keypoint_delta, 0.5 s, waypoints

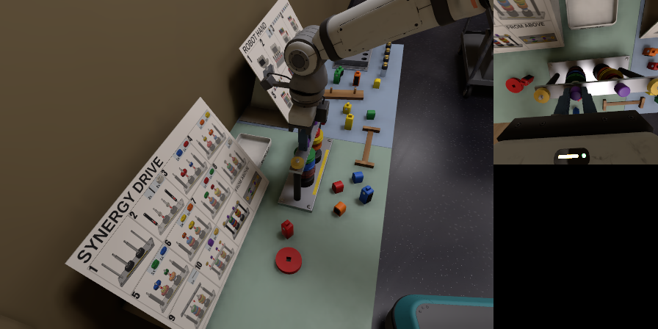R 78 484 503, -1 100 0, 38 0 93, 21. Camera 638, -9 73 67, 99 12 0

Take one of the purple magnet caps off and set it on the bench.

R558489517509500520493500481
